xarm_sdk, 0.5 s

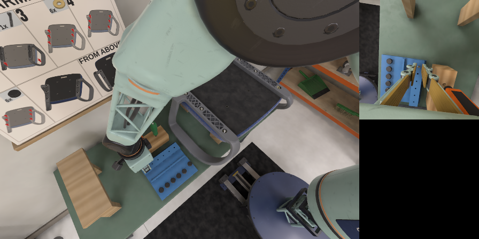R 549 -669 73, 0 0 -100, -1 -100 0, 20. Base. Camera 544 -409 841, -31 -39 -87, -78 63 -1
arm.set_servo_cartesian([548.5, -669.1, 72.6, 179.8, -0.2, -0.6])
arm.set_gripper_position(96)
base.move(0.0, 0.0, 0.0)

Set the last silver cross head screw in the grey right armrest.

arm.set_servo_cartesian([549.1, -668.2, 56.4, 179.8, -0.2, -0.5])
base.move(0.0, -0.1, 0.0)
